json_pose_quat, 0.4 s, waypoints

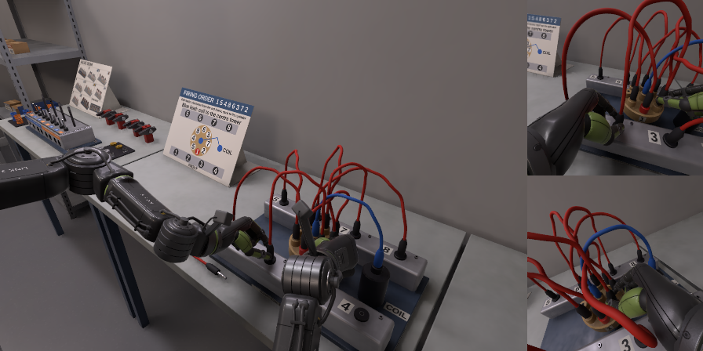R 610 -242 132, 46 66 -59, 82 -57 0, 2, tips 18 35 124, 16 60 125, 7 46 62, -10 43 56, -22 42 50. L 543 -143 99, 41 -56 -72, -86 -49 -11, 2, tips 18 -36 123, 16 -60 125, 7 -45 63, -10 -43 56, -22 -42 51. Base. Camera 146 -484 602, 65 57 -50, 65 -76 -2
{"right": {"position": [0.610, -0.242, 0.132], "rotation": [0.211, -0.791, -0.411, -0.402], "gripper": 0.002, "thumb": [0.018, 0.035, 0.124], "index": [0.016, 0.060, 0.125], "middle": [0.007, 0.046, 0.062], "ring": [-0.010, 0.043, 0.056], "little": [-0.022, 0.042, 0.050]}, "left": {"position": [0.543, -0.143, 0.099], "rotation": [0.142, 0.790, -0.484, 0.348], "gripper": 0.002, "thumb": [0.018, -0.036, 0.123], "index": [0.016, -0.060, 0.125], "middle": [0.007, -0.045, 0.063], "ring": [-0.010, -0.043, 0.056], "little": [-0.022, -0.042, 0.051]}, "base": [0.000, 0.000, 0.000]}

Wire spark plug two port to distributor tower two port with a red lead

{"right": {"position": [0.611, -0.241, 0.124], "rotation": [0.214, -0.795, -0.409, -0.393], "gripper": 0.000, "thumb": [0.023, 0.077, 0.100], "index": [0.025, 0.020, 0.100], "ring": [-0.010, 0.044, 0.055]}, "left": {"position": [0.544, -0.143, 0.103], "gripper": 0.000, "thumb": [0.021, -0.075, 0.101], "index": [0.025, -0.017, 0.098], "ring": [-0.011, -0.043, 0.056]}}
